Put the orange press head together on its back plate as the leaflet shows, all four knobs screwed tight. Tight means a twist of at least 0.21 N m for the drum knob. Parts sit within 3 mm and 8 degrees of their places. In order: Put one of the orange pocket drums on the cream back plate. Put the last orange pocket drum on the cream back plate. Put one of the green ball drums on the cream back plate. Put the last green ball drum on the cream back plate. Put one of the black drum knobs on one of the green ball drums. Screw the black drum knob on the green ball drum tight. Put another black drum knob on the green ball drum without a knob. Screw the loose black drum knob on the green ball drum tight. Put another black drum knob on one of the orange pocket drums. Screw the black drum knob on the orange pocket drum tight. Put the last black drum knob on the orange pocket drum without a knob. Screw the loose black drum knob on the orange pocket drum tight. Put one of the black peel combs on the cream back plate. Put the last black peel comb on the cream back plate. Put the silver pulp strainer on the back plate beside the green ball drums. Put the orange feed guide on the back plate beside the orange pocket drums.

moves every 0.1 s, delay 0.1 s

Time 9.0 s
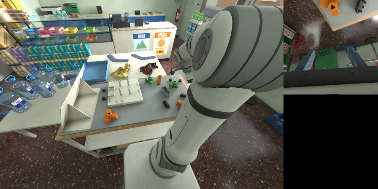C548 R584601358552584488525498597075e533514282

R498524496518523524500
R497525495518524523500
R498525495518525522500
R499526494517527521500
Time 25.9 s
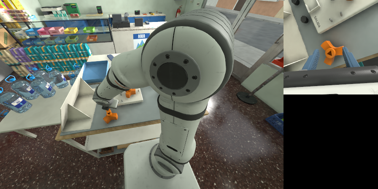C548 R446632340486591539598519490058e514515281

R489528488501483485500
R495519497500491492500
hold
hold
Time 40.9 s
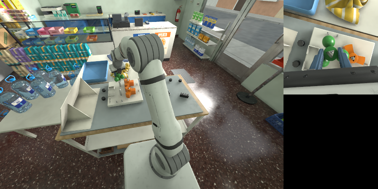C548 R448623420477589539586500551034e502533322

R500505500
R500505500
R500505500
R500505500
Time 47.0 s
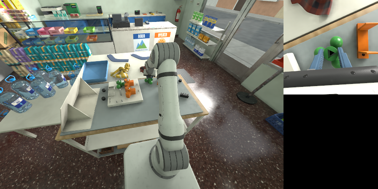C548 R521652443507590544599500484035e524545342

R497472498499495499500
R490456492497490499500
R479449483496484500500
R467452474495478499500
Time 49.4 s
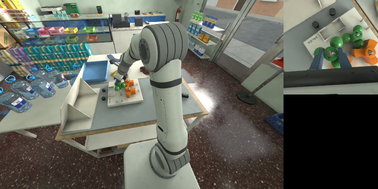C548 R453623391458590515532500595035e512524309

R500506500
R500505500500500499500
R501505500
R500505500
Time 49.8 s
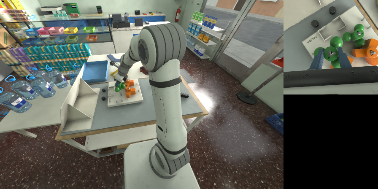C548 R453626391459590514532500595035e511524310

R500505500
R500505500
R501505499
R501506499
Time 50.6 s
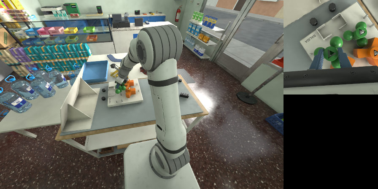C548 R453631391459590514532499595035e510525312

hold
R500500500
hold
hold
R500511500
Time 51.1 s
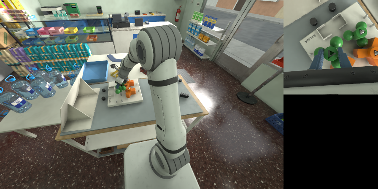C548 R453631391459590514532499595035e510525313

R500523500
R500528500
R500525500
R500519499
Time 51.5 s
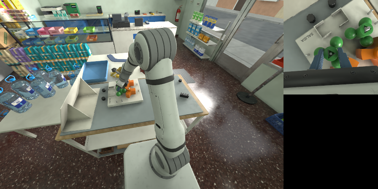C548 R453640391459590514532500595035e508528316

R500512499
R500505500
hold
hold
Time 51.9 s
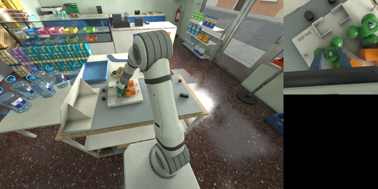C548 R453644391459590515532499595035e507530319

R500500500
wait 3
R500500500500500500515
R500500500500500500510
hold
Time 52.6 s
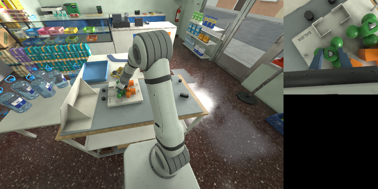C548 R453644391459590514532500595041e507530319

hold
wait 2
R498483499500499499507
R492469498500498497500
R473470494500495493500
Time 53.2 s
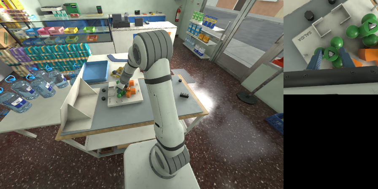C548 R453642391459590514532500595046e508529318

R453484491499491487500
R442499491498487483500
R442511490498485481500
R447523490497485481500
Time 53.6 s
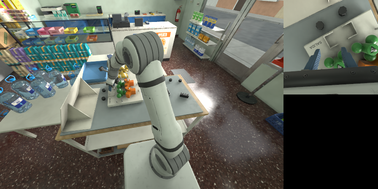C548 R436634388473596509519497598052e498531317

R454533491497486483500
R469538494497489488500
R484535497498493492500
R495521499499496496500
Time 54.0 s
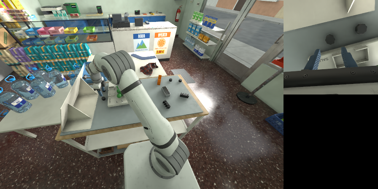C548 R417646384497600501499499600052e478547324

hold
R501500499
hold
R500502500
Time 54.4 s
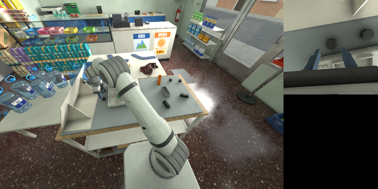C548 R416652384501600500496500600052e474552325

R498513501500502500500
R496525501500504500500
R497530501
R499526500
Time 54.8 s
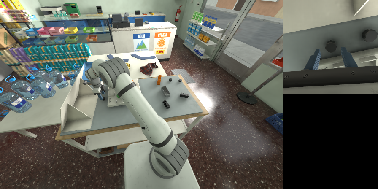C548 R415657384501600500498500600052e473554327

R501514500
R500505500
hold
hold
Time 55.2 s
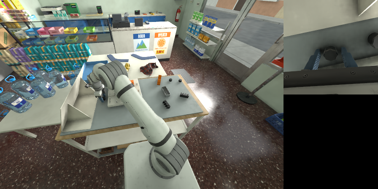C548 R415665385500600500499500600052e471558328

R500499500500501500465
hold
hold
hold
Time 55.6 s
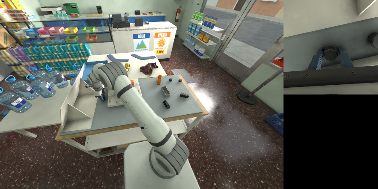C548 R415664385500600500500500600036e471558328

hold
hold
R500497500500499500500
R501481500500494501500
R503463500500488501500
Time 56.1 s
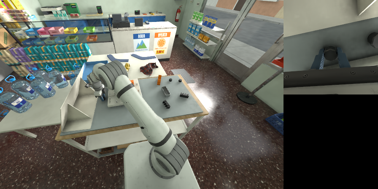C548 R415664385500600500499500600031e471558328

R510450501500477500500
R518448502500467500500
R526453504500462500500
R533461505500461500500
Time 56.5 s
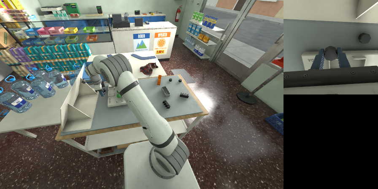C548 R419646385500600501468499595031e478548324

R538470506500461499500
R543477507500461499500
R550485508500461500500
R553493508500462500500
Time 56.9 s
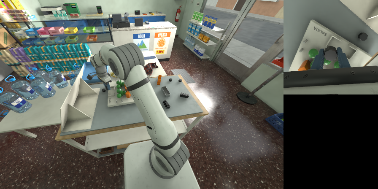C548 R434632388500600501422500562031e489538321

R545505506500470499500
R532513505500479499500
R517511503500489499500
hold
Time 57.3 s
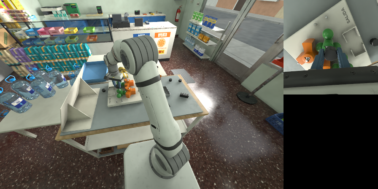C548 R453633390500600500403500523031e498533320

R500500499500500500500
R499500499
hold
R500502500500501500500
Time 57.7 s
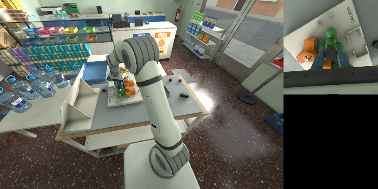C548 R454634390500600501402500520031e499533320

R500504500500502500500
R500506500
R500506500
R500506500501500500500
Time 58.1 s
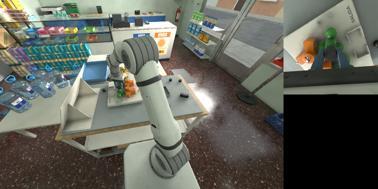C548 R454636390500600500402500522031e498534321

R500506500
R500505499
R500504500
hold
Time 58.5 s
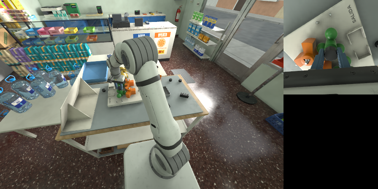C548 R454638390500600501402500522031e498534321

hold
hold
R500499500500525500500
R500499500500549500500
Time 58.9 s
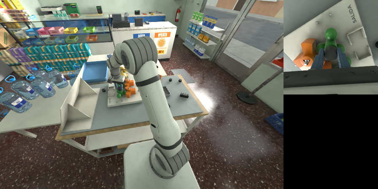C548 R454639390500600501402500522031e498534321

R500499500500560500500
R500499500500561500500
R500499500500561500500
R500500500501561500500
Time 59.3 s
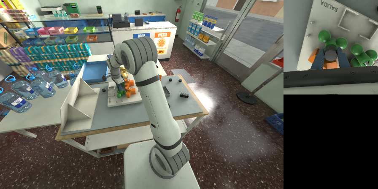C548 R454639390500600501447500585031e498534322

R500500500501561500500
R500500500501561500500
R500500500501561500500
R500500500501561500500
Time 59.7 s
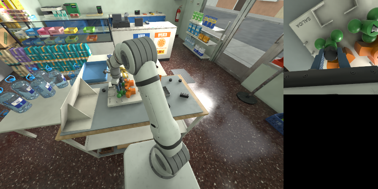C548 R454639390501600500532499595031e497535322

R500500500501561500500
R500500500501561500500
R500500500501561500500
R500500500501561499500
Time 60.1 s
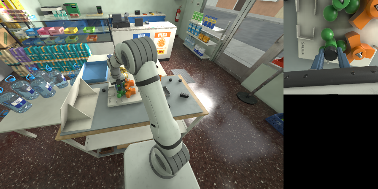C548 R454639391500600500594500534031e498535322

R500500500501560499500
R500500500501560499500
R500500500500561500500
R500500499500561500500
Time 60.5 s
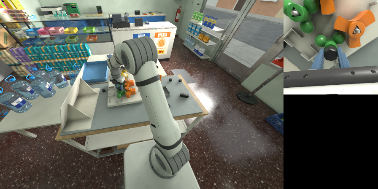C548 R454639391500600501586500449031e498535322

R500500499500561500500
R500500500500561500500
R500500500500561500500
R500500500501560500500
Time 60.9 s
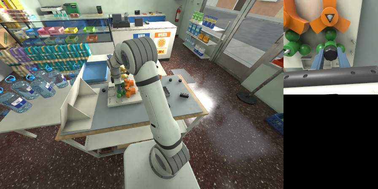C548 R454639391500600501515501401031e498535322

R500500500501556500500
R500500500501548500500
R500500500501529500500
R500500500500511500500
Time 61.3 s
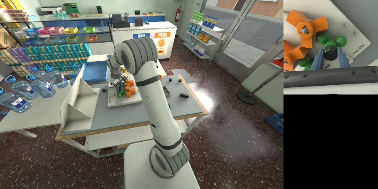C548 R454639390500600501439501421031e498534322

hold
hold
R500500500500500500515
R500500500500500500510
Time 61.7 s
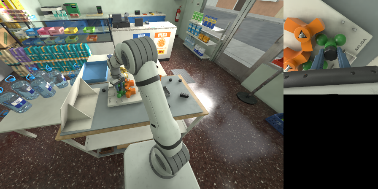C548 R454639390500600501432501427031e498535322

hold
hold
R500499500501496500500
R500499500500475500500
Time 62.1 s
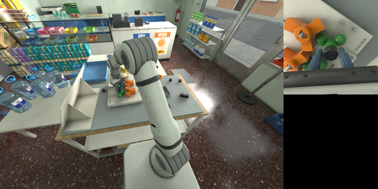C548 R454639390500600501432501427041e498535322

R500499500500453500500
R500500500500442500500
R500500500500439500500
R500500499500439499500
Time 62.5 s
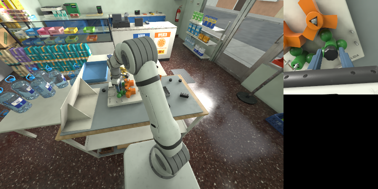C548 R454639391500600501492501400041e498534322

R500500500500439499500
R500500500499439500500
R501500500499439500500
R501500500500439500500
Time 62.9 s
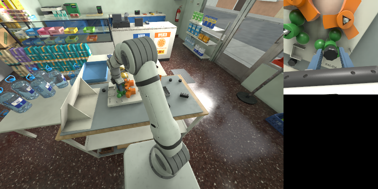C548 R454639391500600501573500432041e498534322

R500499500500439500500
R500499499499440499500
R500500500499440499500
R500500500500439500500
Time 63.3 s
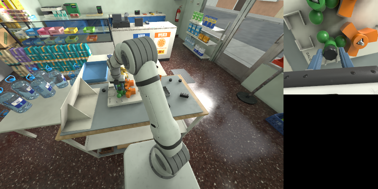C548 R454639390501600501599499513041e498534322

R500500500500439500500
R500500500500439500500
R500500500499439500500
R500500500499439500500
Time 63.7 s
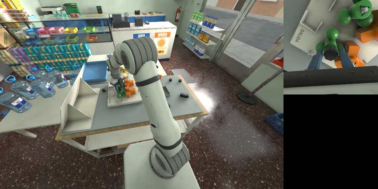C548 R454639391500600501552499586041e498534322

R500499500500439500500
R500499500500439500500
R500500499500439500500
R500500500500440500500
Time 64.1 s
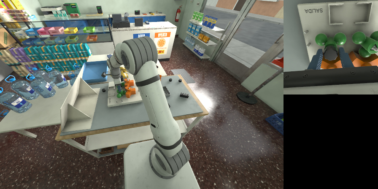C548 R454639391500600501466499594041e498534322

R500500500500440500500
R500499500500439500500
R500500500500441500500
R500500500500455500500
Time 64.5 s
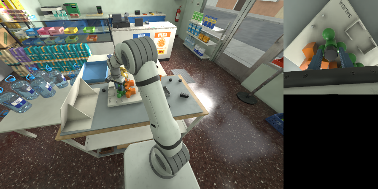C548 R454639390500600501406500533041e498534322

R500500500500471500477
R500500500500486500500
hold
hold
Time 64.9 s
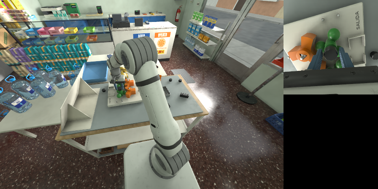C548 R454639391500600501400500497041e498535322

hold
hold
hold
hold
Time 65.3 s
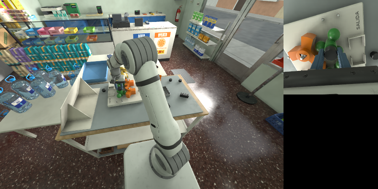C548 R454639391500600501400500497031e498535322

R500499499500504500500
R500499499500525500500
R500499499500547500500
R500499499500558500500
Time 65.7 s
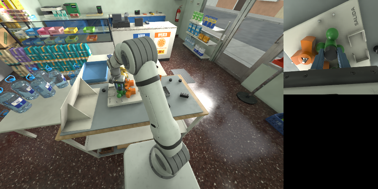C548 R454639390500600501402500521031e498534321

R500499499500561500500
R500499499500561500500
R500499500501561500500
R500499500501561500500
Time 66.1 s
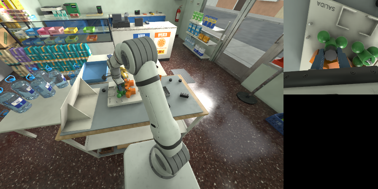C548 R454639390500600501454500589031e498535322

R500499500501561500500
R500499500501561500500
R500499500501561500500
R500499500501561500500
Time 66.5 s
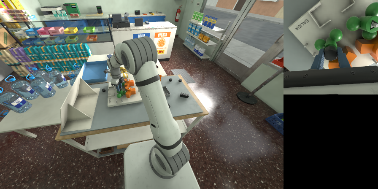C548 R454639390500600500540500592031e498535322

R500499500501561500500
R500499500501561500500
R500499500501560499500
R500499500501560499500
